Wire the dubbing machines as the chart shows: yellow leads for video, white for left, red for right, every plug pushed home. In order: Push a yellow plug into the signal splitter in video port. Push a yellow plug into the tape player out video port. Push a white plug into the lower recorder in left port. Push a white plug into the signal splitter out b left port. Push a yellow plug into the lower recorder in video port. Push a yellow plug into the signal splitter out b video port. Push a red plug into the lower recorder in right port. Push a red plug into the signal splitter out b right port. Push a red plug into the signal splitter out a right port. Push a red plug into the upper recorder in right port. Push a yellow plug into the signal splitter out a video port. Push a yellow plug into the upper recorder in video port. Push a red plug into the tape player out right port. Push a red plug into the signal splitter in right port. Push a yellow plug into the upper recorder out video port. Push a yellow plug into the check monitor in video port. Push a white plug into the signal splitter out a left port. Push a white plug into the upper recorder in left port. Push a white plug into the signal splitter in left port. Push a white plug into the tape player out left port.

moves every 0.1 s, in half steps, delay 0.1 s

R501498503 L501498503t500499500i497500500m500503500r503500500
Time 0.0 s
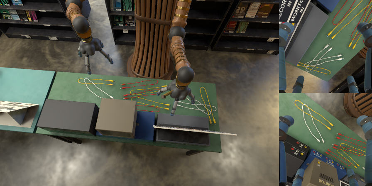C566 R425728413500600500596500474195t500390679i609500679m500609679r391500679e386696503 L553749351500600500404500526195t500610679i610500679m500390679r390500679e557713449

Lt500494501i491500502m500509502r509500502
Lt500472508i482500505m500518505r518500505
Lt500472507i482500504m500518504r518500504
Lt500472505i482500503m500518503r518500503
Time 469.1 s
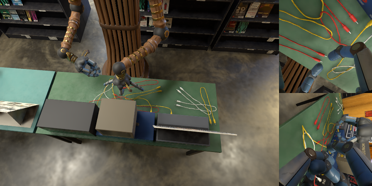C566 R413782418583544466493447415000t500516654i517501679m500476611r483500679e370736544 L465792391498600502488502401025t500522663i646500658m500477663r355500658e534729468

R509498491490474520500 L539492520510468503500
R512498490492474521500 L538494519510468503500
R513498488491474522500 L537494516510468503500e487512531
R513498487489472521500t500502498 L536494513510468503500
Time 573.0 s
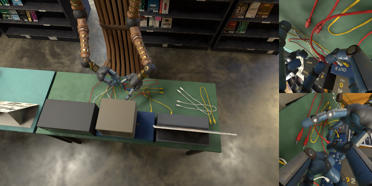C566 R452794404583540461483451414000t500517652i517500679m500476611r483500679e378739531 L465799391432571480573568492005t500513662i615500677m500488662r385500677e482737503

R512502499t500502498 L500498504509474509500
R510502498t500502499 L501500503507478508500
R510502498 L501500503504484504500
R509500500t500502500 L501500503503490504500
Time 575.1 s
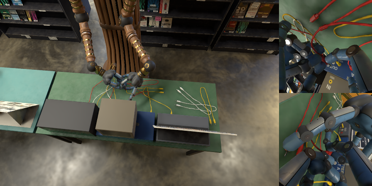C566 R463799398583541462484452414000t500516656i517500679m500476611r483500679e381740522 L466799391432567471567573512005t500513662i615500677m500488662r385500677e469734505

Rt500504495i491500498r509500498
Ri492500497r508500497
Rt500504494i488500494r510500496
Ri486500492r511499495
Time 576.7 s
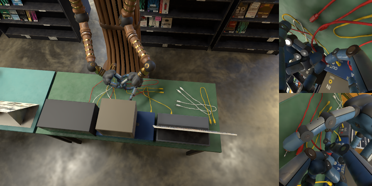C566 R463799398583541462484452414000t500516654i511500679m500476611r490500678e381740522 L466799391432567471567573512005t500513662i615500677m500488662r385500677e469734505

L499498502t500496498
L500498500t500498499m500503498
L501498498t500501500m500499500
L504498497
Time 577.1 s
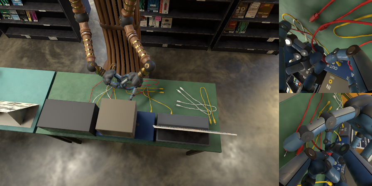C566 R463799398583541462484452414000t500516653i511500679m500476611r490500679e381740522 L466799391432567471567573512005t500513663i615500677m501488662r385500677e470734505

L507496499t500502500m500498500
L513492500t500503500m500497500
L521484504t500504500i506500497m500495500r494500497
L530476508t500507500i516500491m499492500r482500491
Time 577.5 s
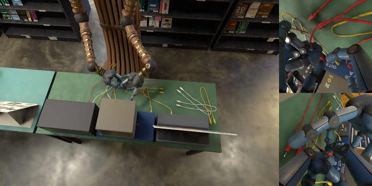C566 R463799398583541462484452414000t500517653i511500679m500476611r490500679e381740522 L468798390432567471567573513011t500516663i615500677m501485662r384500677e471735504

L536472509t500506500i517500491m499493501r480500488
L536472509i516500490r482500488e508502493
L523482507i514500490r487500490
Li512500491r490500492
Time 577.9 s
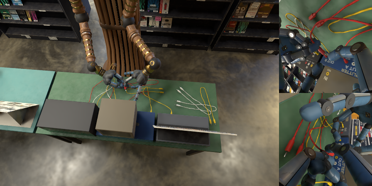C566 R463799398583541462484452414000t500516654i511500679m500476611r490500679e381740522 L475792392432567470567573513024t500522663i635500666m500478663r363500664e473735504

Li509500493
Lr497500497
R499496502502502501500
R491490500503504508500 Lr499500499
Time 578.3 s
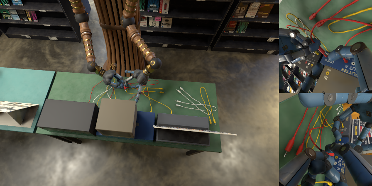C566 R463799398583541462484452413000t500516653i511500679m500476611r490500679e381740522 L475792392432567471567573512025t500522663i645500658m500478663r355500658e473735504

R481484497501508516500 L499496502
R471478495501510525500 L491488504503504499500
R465474494504512529500 L483478507506510496500
R460474491504514529500 L476470508509516496500
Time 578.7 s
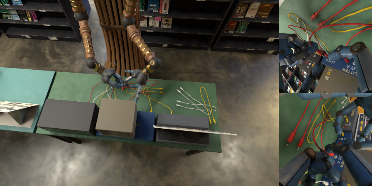C566 R458796397573553458485452414000t500517653i511500679m500476611r490500679e380739525 L474791393432568473568573512025t500522663i645500658m500478663r354500657e473735504

R457474487503514530500 L470466507509518496500
R453474487503514530500 L465464507512520495500
R446474487503516530500 L464464509512520495500
R442476487503516530500 L463466511512520495500e553508479
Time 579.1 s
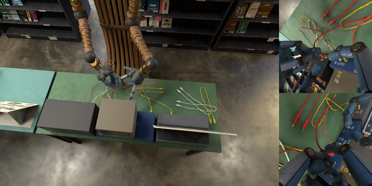C566 R447791394555568452487450414000t500517653i511500679m500476611r490500679e380739528 L467784394433573489573568508025t500522663i645500658m500478663r354500657e481737502

R443476485504514531500 L461468512511520496500
R441476484504514529500 L461474512511520496500
R441476484503512526500 L463476511511518496500
R440478486504510524500 L466480510510516498500e615498462
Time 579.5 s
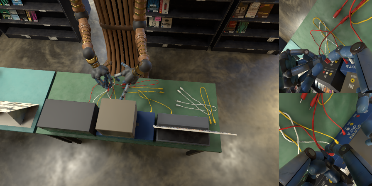C566 R433786390534579449489449415000t500516654i511500679m500476611r490500679e380739526 L458777397436576505577564503025t500522663i645500658m500478663r354500657e495739497

R439480487504510524500 L464482504507514499500
R437482491503510521500 L462482499507514499500
R434482489503510521500 L459480497507514499500
R429482485504512524500 L452478494507516499500e571468412
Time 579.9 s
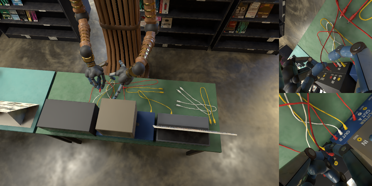C566 R419782387516584448491449414000t500516653i511500679m500476611r490500679e381739523 L451774398440578518579561498025t500522663i645500658m500478663r354500657e518737487

R426484479504512524500 L448478492510516498500e570456396
R425496471503510521500 L445478490510516498500e557446386
R429510462501506516500 L443478489510516498500e538442385
R439524456503504508500 L445480488508514497500e516446396
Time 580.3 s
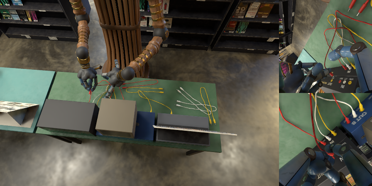C566 R402781381498586449492449414000t500517653i511500679m500476611r490500679e383740518 L439770396446578532581559493025t500522663i645500658m500478663r354500657e533728465

R452530453501502503500 L452484489507512499500
R473522455 L459486493506510501500
R489510463 L467490495504506502500
R498502481 L483494498
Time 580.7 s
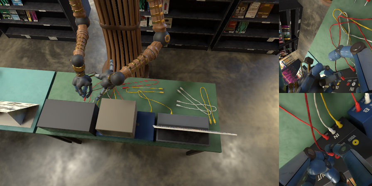C566 R394786370496587450493450414000t500516654i511500679m500476611r490500679e385739509 L430767394451577541581557489025t500522663i645500658m500478663r354500657e533718446

R502498496 L496496503499500502500
L501496503
hold
hold
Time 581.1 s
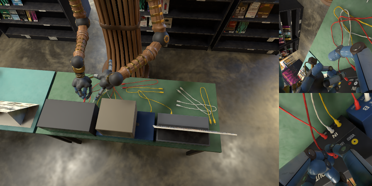C566 R394786369496586450493450414000t500516653i511500679m500476611r490500679e385739507 L428767394451577541581558488025t500522663i645500658m500478663r354500657e531718444

R498496499
R498492499
R499494497
R499496497
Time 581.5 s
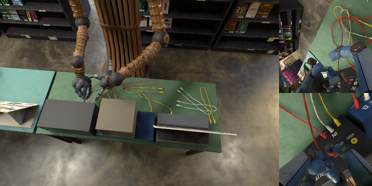C566 R393786368496586450493450414000t500517653i511500679m500476611r490500679e385739507 L428767394451577541581558488025t500522663i645500658m500478663r354500657e531718444

R499498497
R498498495
R498498495
R500498496
